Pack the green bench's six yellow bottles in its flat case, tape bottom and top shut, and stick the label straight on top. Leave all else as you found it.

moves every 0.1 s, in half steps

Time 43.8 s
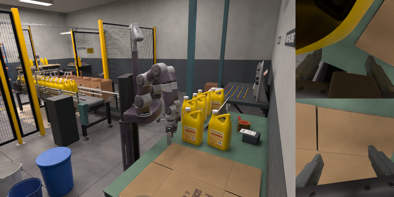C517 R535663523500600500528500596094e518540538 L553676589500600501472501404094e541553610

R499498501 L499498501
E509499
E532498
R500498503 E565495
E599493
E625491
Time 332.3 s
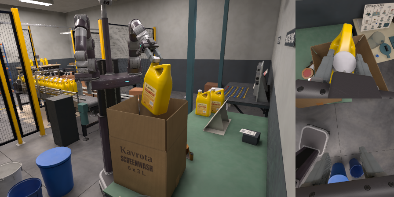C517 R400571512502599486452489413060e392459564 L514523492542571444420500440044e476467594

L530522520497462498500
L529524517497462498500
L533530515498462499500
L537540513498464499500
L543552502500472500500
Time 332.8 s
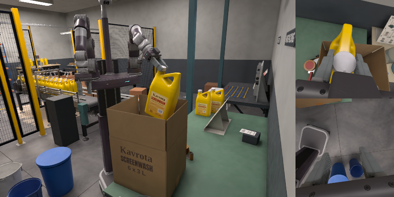C517 R400571512503599486452489413060e392459564 L524537494558571461445500417044e477475585

L546562493501482503500
L542562488501492505500
L535556488504498509500
L520552493505500510500
L509550501505500510500
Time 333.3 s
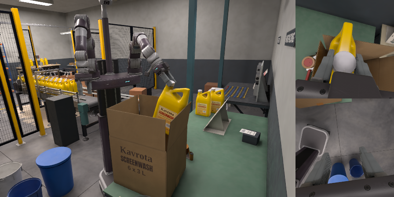C517 R400571512502599486452489413060e392459564 L534558489555577468450500413044e484489574

L499552506505502510500
L495552509506502513500
L489560510509500517500
L481552512510500515500
L470544519506502513500
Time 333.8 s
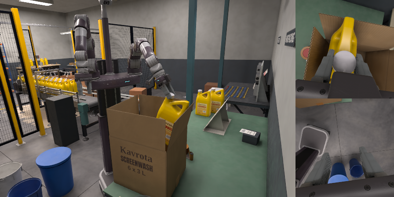C517 R400571512502599486452489413060e392459564 L532576490544586475450500413044e488498568

L455548532505500515500
L452548534505500510500
L452550534505502508500
L455552532
L460548527502500501500
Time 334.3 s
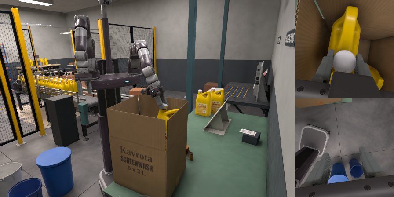C517 R400571512502599486452489413060e392459564 L522594496538590477449500414044e486502567

L463548527503498499500
L470544526505498499500
L480538530
L488534532503500499500
L493532535
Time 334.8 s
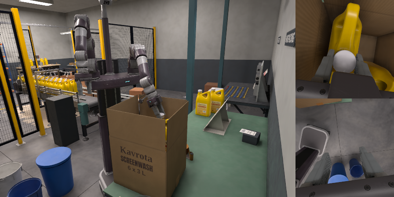C517 R400571512502599486452489413060e391459564 L518610501538590479449502414044e484510565

L497532536
L498528531
L495522525
L491516518
L489516514
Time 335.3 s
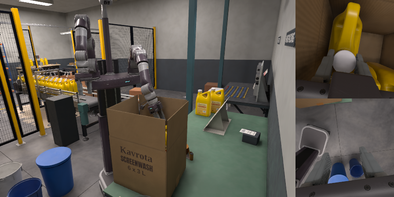C517 R400571512502599486452489413060e391459564 L520622505538590480449502414044e485518565

L489516514
L487516513
L487514513
L487512513
L487500513
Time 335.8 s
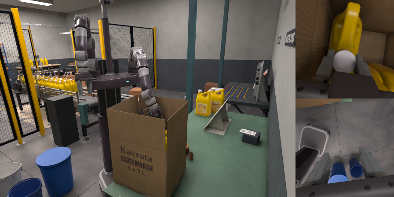C517 R400571512502599486452489413060e391459564 L520630505538590480449502414044e486525564

L489504510502498501516
L489496510
hold
L498504511503498499500
L504508505
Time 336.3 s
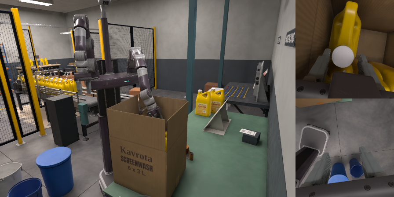C517 R399571513503599486452489413060e392459564 L518630506538590480450503414060e485526563

hold
hold
hold
hold
hold
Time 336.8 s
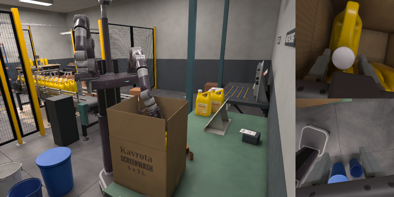C517 R399571512503599486452489413060e392459564 L518630506538590481450503414060e485527563

hold
L502498504
hold
hold
L500496504
